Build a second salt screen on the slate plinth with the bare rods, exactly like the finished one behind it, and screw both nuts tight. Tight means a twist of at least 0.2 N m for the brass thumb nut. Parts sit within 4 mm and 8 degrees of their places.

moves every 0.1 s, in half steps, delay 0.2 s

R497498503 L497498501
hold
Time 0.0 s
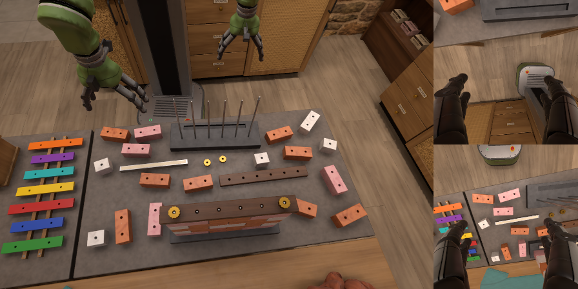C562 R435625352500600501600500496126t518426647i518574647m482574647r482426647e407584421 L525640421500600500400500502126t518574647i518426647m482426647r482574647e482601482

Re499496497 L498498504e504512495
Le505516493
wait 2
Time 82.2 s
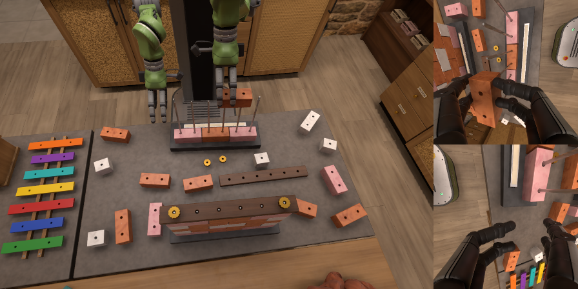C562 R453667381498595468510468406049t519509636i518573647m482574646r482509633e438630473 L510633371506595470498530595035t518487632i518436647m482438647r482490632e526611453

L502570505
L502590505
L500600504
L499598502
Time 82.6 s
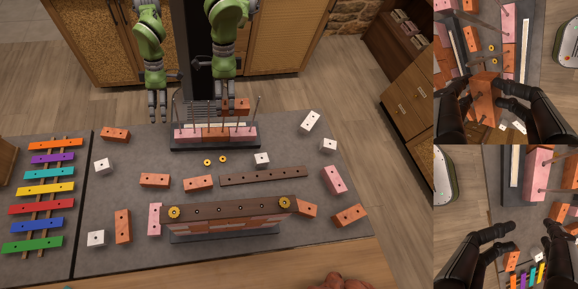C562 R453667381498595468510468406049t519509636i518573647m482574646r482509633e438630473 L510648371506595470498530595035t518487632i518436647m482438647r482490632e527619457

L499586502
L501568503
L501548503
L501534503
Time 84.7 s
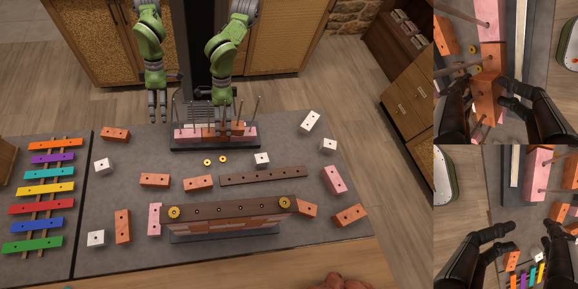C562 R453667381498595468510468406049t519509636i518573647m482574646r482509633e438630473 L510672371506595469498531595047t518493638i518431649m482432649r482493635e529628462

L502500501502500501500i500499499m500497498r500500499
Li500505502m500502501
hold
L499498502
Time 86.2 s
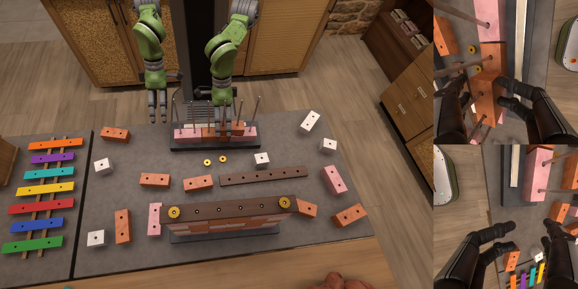C562 R453667381498595468510468406049t519509636i518573647m482574646r482509633e438630473 L510670371506595470498530595051t518493638i518426646m482426647r482493634e529628461

L503456508
L502468514
L499482529
L497492548
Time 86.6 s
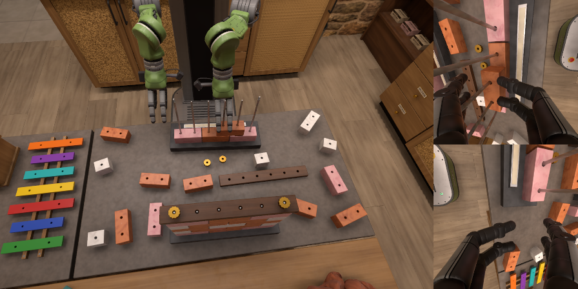C562 R453667381498595468510468406049t519509636i518573647m482574646r482509633e438630473 L511662372506595470498530595051t518493638i518426646m482426647r482493634e529625461

L495494565
L496496577
L495496579
L494496571
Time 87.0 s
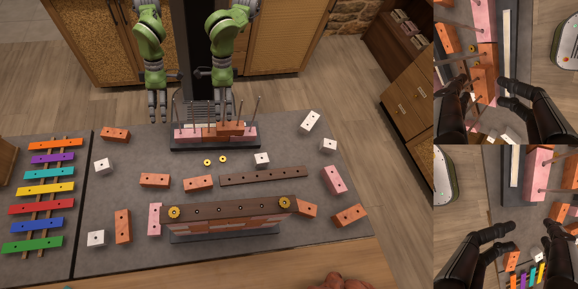C562 R453667381498595468510468406049t519509636i518573647m482574646r482509633e438630473 L510661385506595470498530595051t518493638i518426646m482426647r482493634e531626472

L495496552
hold
L499500506
hold
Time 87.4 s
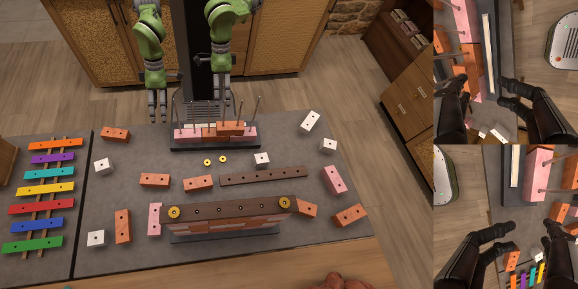C562 R453667381498595468510468406049t519509636i518573647m482574646r482509633e438630473 L509660395506595470498530595051t518493638i518426646m482426647r482493634e534626481

hold
hold
R484504471498502499500 L517468493496502498500
R470510437498504499500 L533436484492504494500
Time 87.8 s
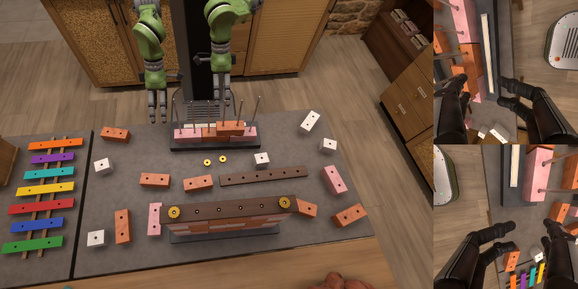C562 R453667381498595468510468406049t519509636i518573647m482574646r482509633e438630473 L509660395506595470498530595051t518493638i518426646m482426647r482493634e534626481

R466514414496506498500 L546420477491504491500
R471516406496508498500 L552414473491502491500
R481512398497508496500 L556412471491502491500
R492508394497508496500 L557412469492502489500
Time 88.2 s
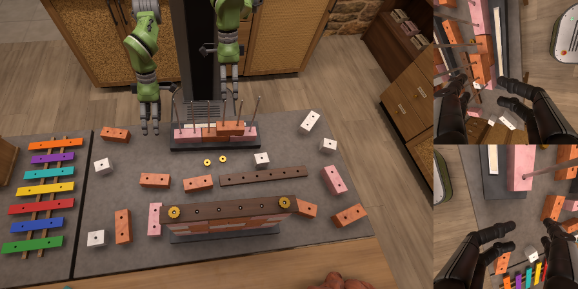C562 R447670364498594467505467406049t519509636i518573647m482574646r482508633e439629459 L518644391509593464502535593051t518493638i518426646m482426647r482493634e533622477

R499506394496508498500 L561420469494502490500
R503508395496508498500 L570430469496502491500
R504510403497508496500 L580442468497502492500
R503512416497506496500 L587452464498502490500
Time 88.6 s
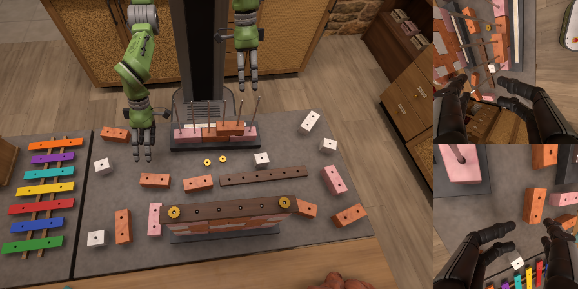C562 R446672341498594467499467406049t519509636i518573647m482574646r482508633e440624438 L532627383515591460507539592051t518493638i518426646m482426647r482493634e533616470

R503522443496504498500 L588468461498502490500
R502528470498504499500 L589484459501502489500
R502520492498502499500 L587512462503502490500
L583540467505502491500
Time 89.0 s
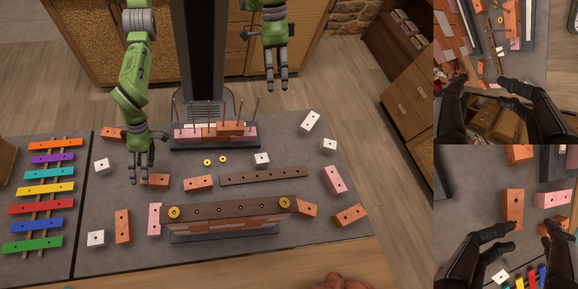C562 R446677328498594467495467406049t519509636i518573647m482574646r482508633e441619426 L551621374519590460511538592051t518493638i518426646m482426647r482493634e536612460

R501500503 L572568475506502492500
L557586482506502492500
L540600487507502490500
L527606492510502489500
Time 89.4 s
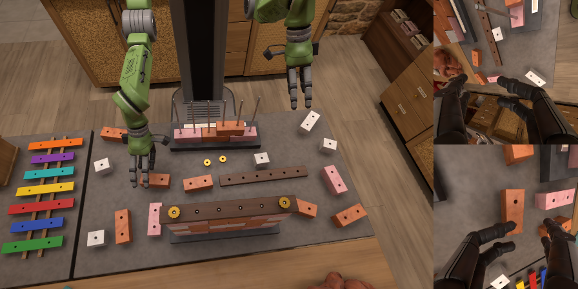C562 R447678327499594466495466406049t519509636i518573647m482574646r482508633e441619426 L567633368523591465514533593051t518493638i518426646m482426647r482493634e540617455

L522606493511502492500
L518604496513502493500
L515592497510500494500
L512578499509500496500
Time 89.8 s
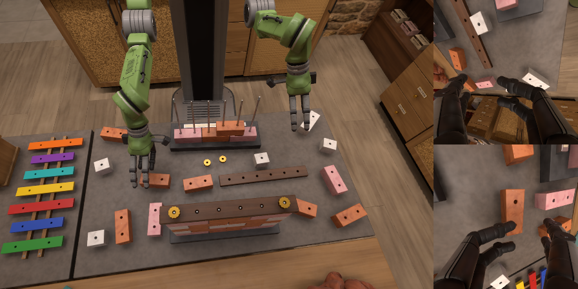C562 R447678327499594466495466406049t519509636i518573647m482574646r482508633e441619426 L573655366528592473517523596051t518493638i518426646m482426647r482493634e541623454

L506546501
L499516502
hold
hold
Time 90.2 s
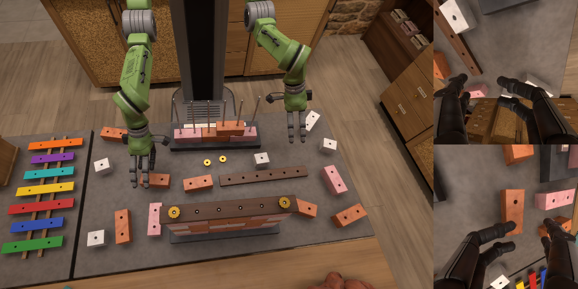C562 R447678327499594466495466406049t519509636i518573647m482574646r482508633e441619426 L575666365530593477517519597051t518493638i518426646m482426647r482493634e541626453

hold
hold
Rt500494505i500500499m500498500r500495505
hold
Rt500495503i500499499m500498500r500495505
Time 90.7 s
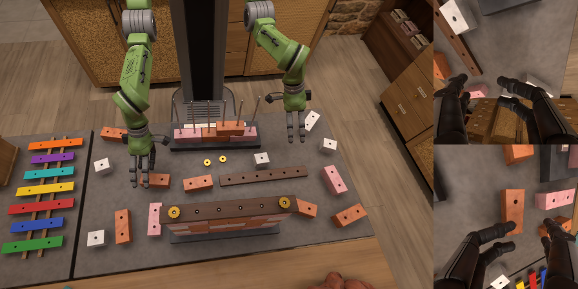C562 R447678327499594466495466406050t519507638i518573647m482573647r482508634e441619426 L574666365530593477518519597051t518493638i518426646m482426647r482493634e541626454

Ri500497500m500497500
Ri500496500
hold
Ri500499500
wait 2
R499510502
R499522502
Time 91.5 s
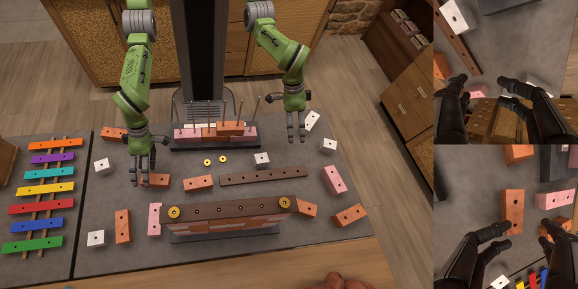C562 R447678327499594466495466406050t519503641i518569646m482569647r482503639e441619426 L574666365530593477518519597051t518493638i518426646m482426647r482493634e541626454

R499530502
R501532503
R501532503
R503532504
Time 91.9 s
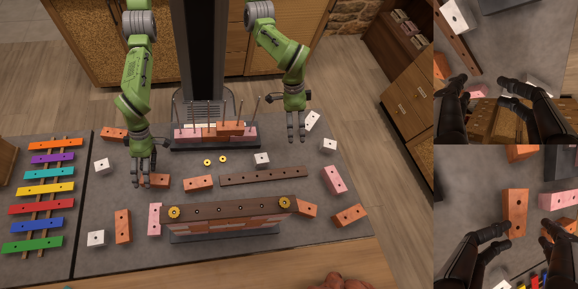C562 R447683327499594466495466406050t519503641i518569646m482569647r482503639e441620425 L574666365530593477518519597051t518493638i518426646m482426647r482493634e541626454

R501526503498500499500
R501516503
R499506502
hold
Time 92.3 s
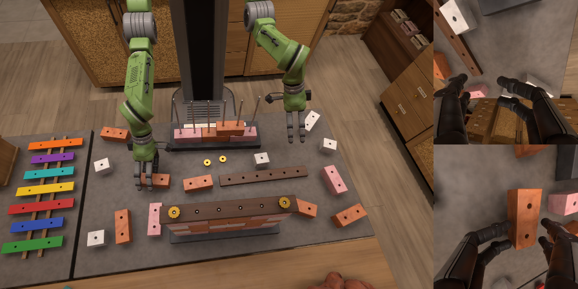C562 R447690327499594466495466406050t519503641i518569646m482569647r482503639e441621425 L574666365530593477518519597051t518493638i518426646m482426647r482493634e541626454

hold
hold
Rt500516486i500491501m500492501r500509493
Ri500485503m500485503
Rt499500500i500485503m500485503
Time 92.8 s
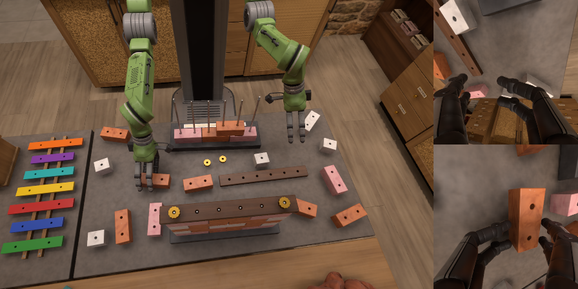C562 R447690327499594466495466406050t519503640i518569646m482569647r482503638e441621425 L574666365530593477518519597051t518493638i518426646m482426647r482493634e541626454

Rt500507494i500485503m500485503r500505495
Rt500511491m500485502r500507493
Ri500489502m500485502
Rr500507494
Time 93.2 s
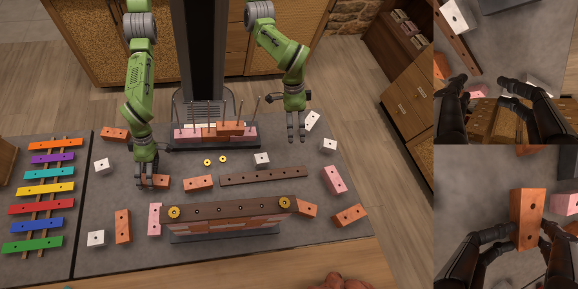C562 R447690327499594466495466406035t519511634i518562648m482561648r482508634e441621425 L574666365530593477518519597051t518493638i518426646m482426647r482493634e541626454

Rt500509492i500487502r500506495
Rr500506496
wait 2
R502490501
R502478501
R503462499
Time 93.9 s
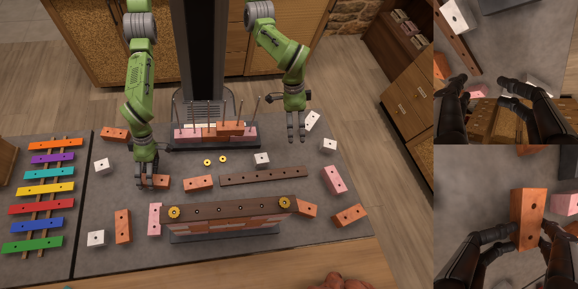C562 R447690328499594466495466406035t519512633i518563648m482562648r482509633e441621425 L574666365530593477518519597051t518493638i518426646m482426647r482493634e541626454

R503450499
R501440503 L500498504
R499438502
R499460502
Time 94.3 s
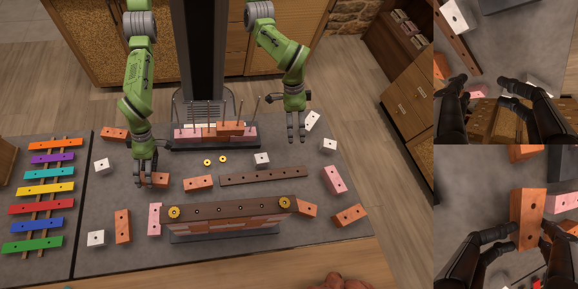C562 R448681327499594466495466406035t519512633i518563648m482561648r482509633e442619426 L574666365530593477518519597051t518493638i518426646m482426647r482493634e541626454

R499484502
hold
hold
R514464507
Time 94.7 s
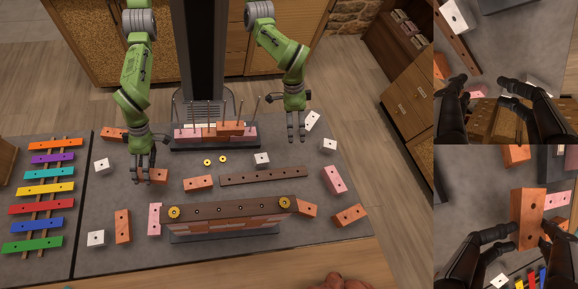C562 R447676327499594466495466406035t519512633i518563648m482561648r482509633e442618426 L574666365530593477518519597051t518493638i518426646m482426647r482493634e541626454

R533430515500498500500
R554418522
R569426527501496498500
R579428526501494498500
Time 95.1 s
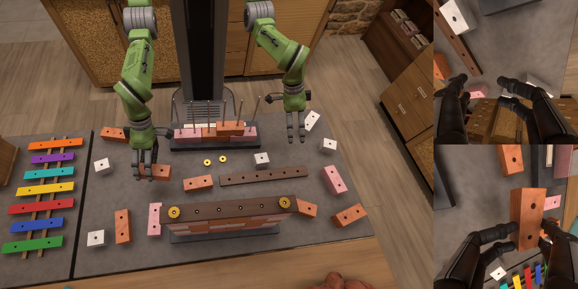C562 R454666329499594466496466406034t519512633i518562648m482561648r482509633e444616427 L574666365530593477518519597051t518493638i518426646m482426647r482493634e541626454

R584428526
R587428523501496498500
R586428520501494498500
R585428524
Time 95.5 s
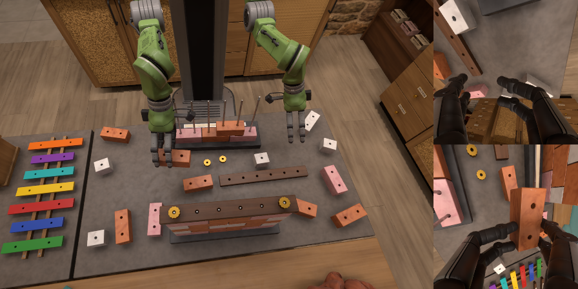C562 R471651334500594466499466406034t519512633i518562648m482561648r482509633e451611428 L574666365530593477517519597051t518493638i518426646m482426647r482493634e541626454

R578426532501496498500
R562426550501494498500
R541430569501494498500
R512440585e499500545
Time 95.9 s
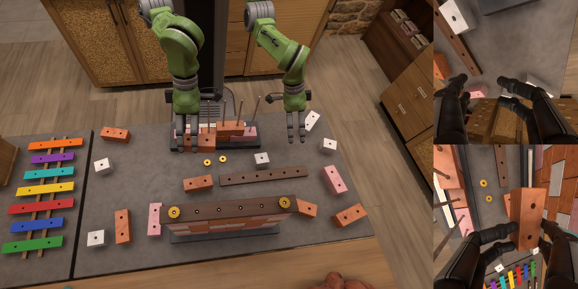C562 R488636341502594467502467406034t519512633i518562648m482561648r482509633e458603428 L574666365530593477517519597051t518493638i518426646m482426647r482493634e541626454

R488448596501496498500
R474462597
R472474587503496499500
R478496563502496501500
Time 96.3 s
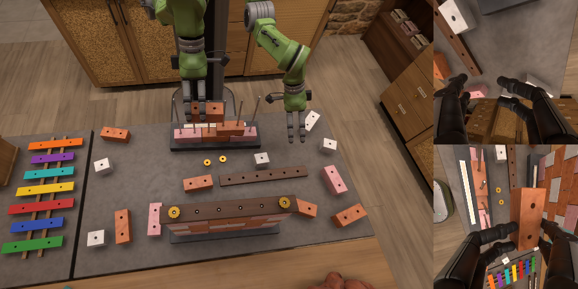C562 R488625360504594466504466406034t519512633i518562648m482561648r482509633e455604441 L574666365530593477517519597051t518493638i518426646m482426647r482493634e541626454

R485512537
R492514516
hold
hold
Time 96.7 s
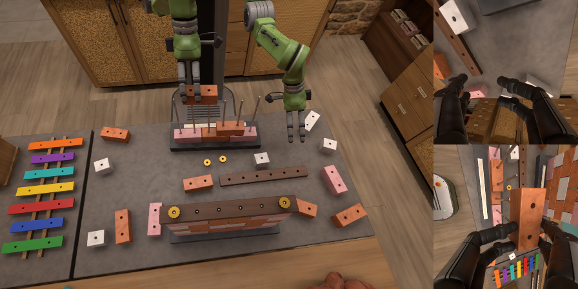C562 R485626369504594467506467406034t519512633i518562648m482561648r482509633e452607448 L574666365530593477517519597051t518493638i518426646m482426647r482493634e541626454

hold
hold
hold
R498498504
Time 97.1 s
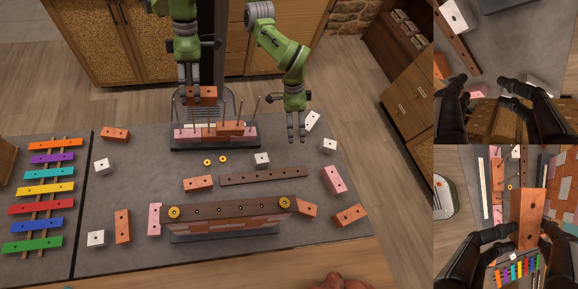C562 R485626369504594468506467406034t519512633i518562648m482561648r482509633e452606448 L574666365530593477518519597051t518493638i518426646m482426647r482493634e541626454

R498498504
hold
hold
R498496504502498496500
R497500505
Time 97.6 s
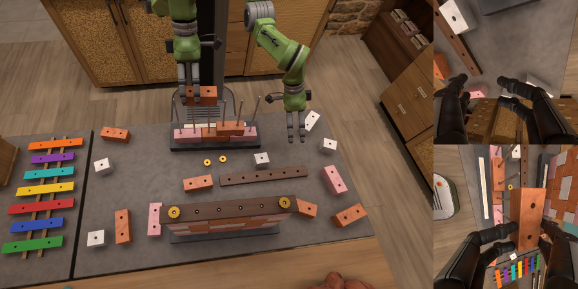C562 R485627369504595468506467406034t519512633i518562648m482561648r482509633e452606448 L574666365530593477518519597051t518493638i518426646m482426647r482493634e541626454

R497508505501498498500
R498514504
R499508502
hold
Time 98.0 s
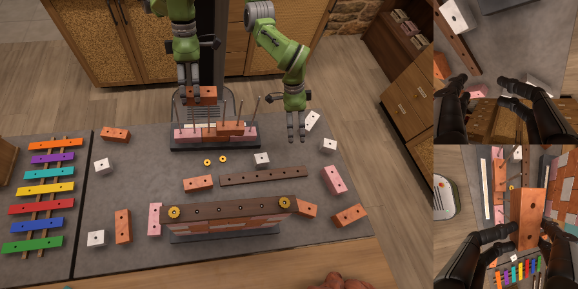C562 R485628369505595469507469405034t519512633i518562648m482561648r482509633e451607449 L574666365530593477518519597051t518493638i518426646m482426647r482493634e541626454

hold
hold
R499508502501500498500
R499522502
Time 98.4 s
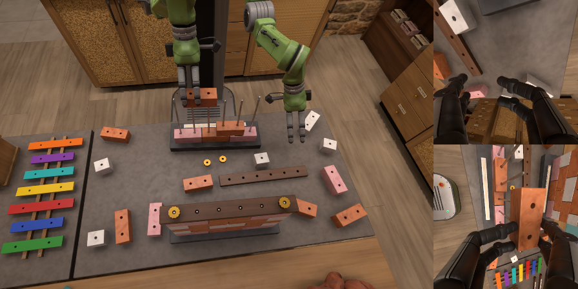C562 R485629369505595469507469405034t519512633i518562648m482561648r482509633e451607449 L574666365530593477518519597051t518493638i518426646m482426647r482493634e541626454

R499536502
R500550504
R497574505
R498592504
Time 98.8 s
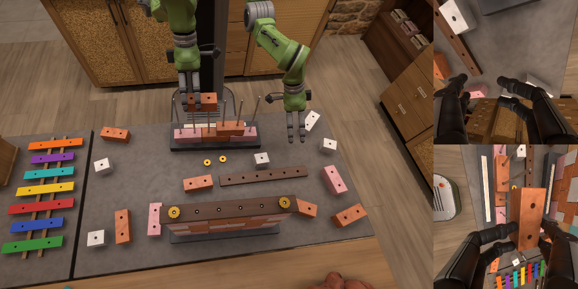C562 R485637369506595470507470405034t519512633i518562648m482561648r482509633e451611450 L574666365530593477518519597051t518493638i518426646m482426647r482493634e541626454

R500600504
R500598504
R500586504
R500572504e495536509 Le501498498
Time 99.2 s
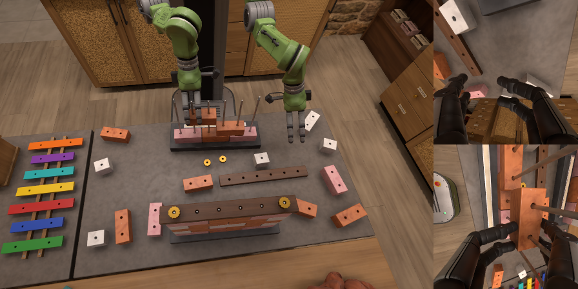C562 R485658369506595470507470405034t519512633i518562648m482561648r482509633e449620454 L574666365530593477518519597051t518493638i518426646m482426647r482493634e541626454

R498550504
R498532504
R498518504
R498510504
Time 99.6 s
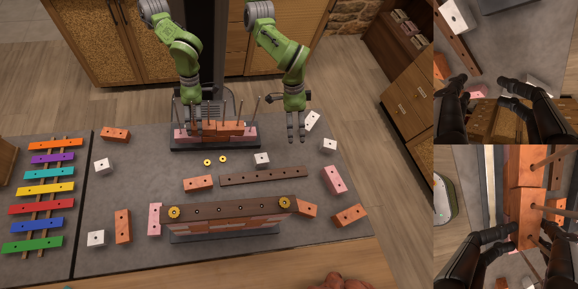C562 R485671369506595470507470405034t519512633i518562648m482561648r482509633e448626456 L574666365530593477518519597051t518493638i518426646m482426647r482493634e541626454

hold
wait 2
Rt500491507i500498502m500498502r500498503
Rt500486510i500495503m500495503r500496504
Rt500482512r500496505
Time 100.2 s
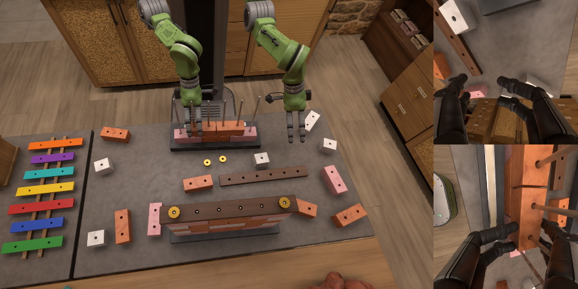C562 R485672369506595470507469405034t519513632i518563647m482561648r482509632e448626456 L574666365530593477518519597051t518493638i518426646m482426647r482493634e541626454

Rt500494504i500495503m500495503r500498502
Rt500505497m500495503r500501499
Rt500509494i500497502m500497502
hold
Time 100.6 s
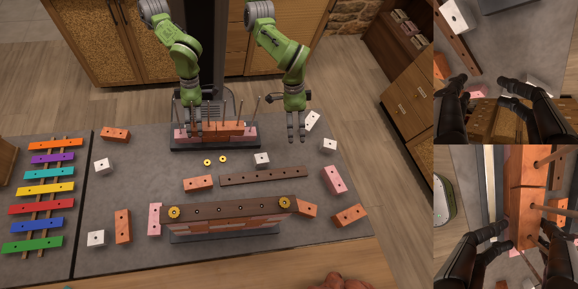C562 R485671369506595469507469405049t519498643i518564650m482562650r482506637e447626456 L574666365530593477518519597051t518493638i518426646m482426647r482493634e541626454

hold
hold
R500488504
R499472506
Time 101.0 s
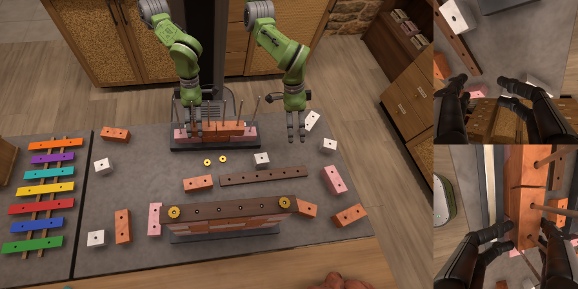C562 R485671369506595469507469405043t519506638i518565650m482563651r482507635e447627456 L574666365530593477518519597051t518493638i518426646m482426647r482493634e541626454

R498460504
R496456503t500502499i500515495m500515495r500501499
R497464510502502501500t500501500i500515495m500515495
R499476520i500511496r500500499
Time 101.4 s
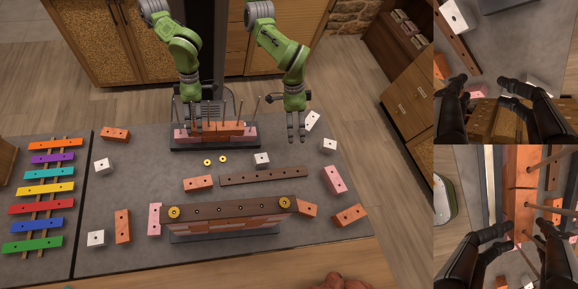C562 R485664369506595470507469405042t519506638i518564650m482563651r482507635e448624455 L574666365530593477518519597051t518493638i518426646m482426647r482493634e541626454

R497486537i500502499m500503498
R495492556i500499500
R493494573
R494494580
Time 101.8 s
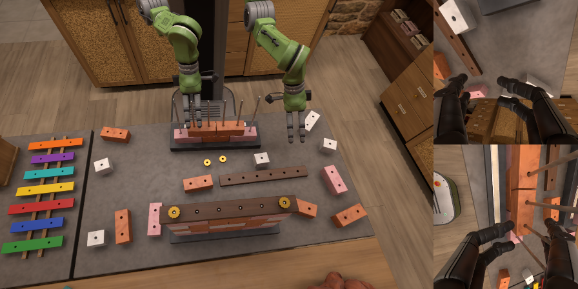C562 R484661377506595470506470405052t519507638i518575647m482574647r482507634e446623461 L574666365530593477518519597051t518493638i518426646m482426647r482493634e541626454

R496494577
R498494564
R498496538
hold
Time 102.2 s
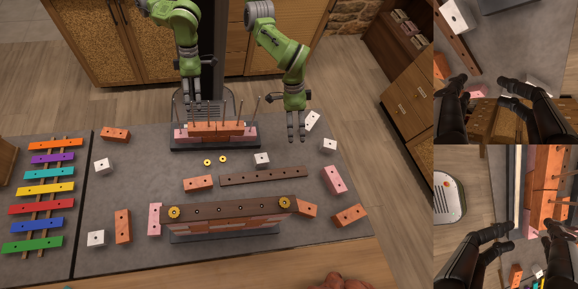C562 R484659393506595470506469405051t519507638i518574647m482574646r482507634e440624473 L574666366530593477517519597051t518493638i518426646m482426647r482493634e541626454

hold
hold
hold
hold
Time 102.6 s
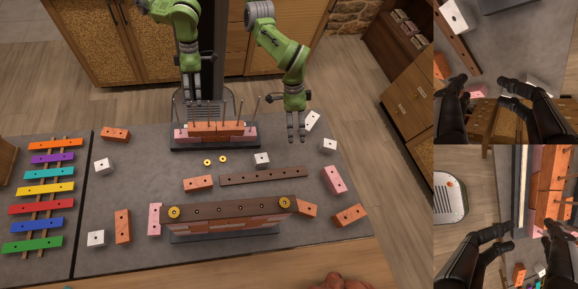C562 R484659394505595470506470405051t519507638i518574647m482574646r482507634e440623473 L574666365530593477518519597051t518493638i518426646m482426647r482493634e541626454

R484472496492498503500 L526500493503502495500t500534508i500537501m500537501r500541512
R469444486485496503500 L555506486504504488500t500541509i500537502
R459426479481496506500 L576510481506506485500i500532498m500531498
R452420475480496508500 L585514479508506481500
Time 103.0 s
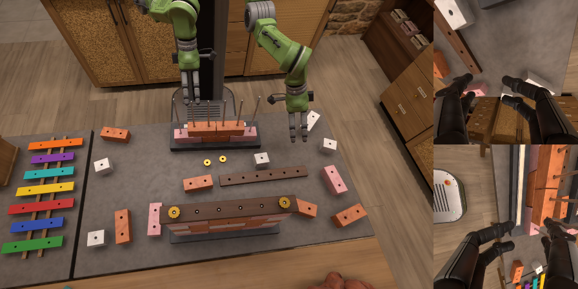C562 R480654392505594465508465407051t519507638i518574647m482574646r482507634e439623474 L580667364533592478519516597051t518520645i518453649m482454649r482520645e543625451

R446422469480498508500 L590512479508506480500m500505499
R442430465483498507500 L587512480508508480500i500501500
R430448461488498510500 L580512481508508481500
R419466456492498511500 L569514484506506485500
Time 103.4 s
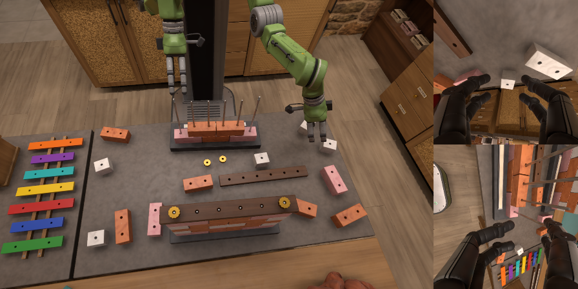C562 R469637385501588453512453413051t519507638i518574647m482574646r482507634e438621474 L599670359544588482526507596052t518534647i518466646m482465647r482534646e548624443

R416492454495498513500 L548518491505504487500
R417516452500498513500 L524522497503502490500
R420536449504498513500 L509516500
R427552450509498514500 L502504501499502497500
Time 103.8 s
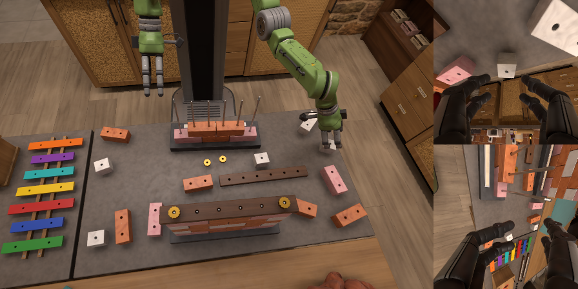C562 R452635375495587450518452414051t519507638i518574647m482574646r482507634e439621470 L610674356551584484529500596052t518534647i518466647m482466647r482534646e552623438

R438566454510500515500
R453576457514500516500
R466582462518500516500
R476586465521500516500
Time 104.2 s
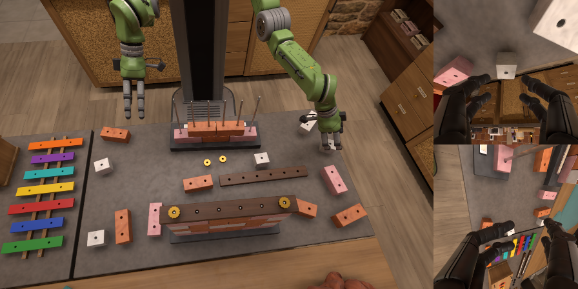C562 R438648365486590458524462411051t519507638i518574647m482574646r482507634e439623461 L611675356552584483530500595052t518534647i518466647m482466647r482534646e552623439

R480580469520500513500
R486568475518500509500
R493542487
R498514499502500501500 L498498504
